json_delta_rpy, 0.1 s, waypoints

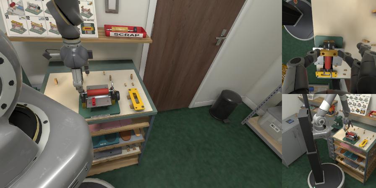R 404 227 968, 0 0 -100, 72 69 0, 50, tips 0 -38 176, 30 95 176, 0 35 178, -30 95 176. Base. Camera 65 -191 1374, 70 26 -66, 45 -88 13

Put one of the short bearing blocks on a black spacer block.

{"arm": {"position": {"x": -0.2, "y": 0.0, "z": -8.4}, "grip": 0.23, "thumb": {"thumb_x": 0.0, "thumb_y": 15.3, "thumb_z": -3.1}, "index": {"index_x": 0.0, "index_y": 0.2, "index_z": 0.0}, "middle": {"middle_x": 0.0, "middle_y": -23.3, "middle_z": -6.1}, "ring": {"ring_x": 0.0, "ring_y": -0.2, "ring_z": 0.1}}, "base": {"forward": 0.7, "left": 0.0, "turn_left": 0.0}}
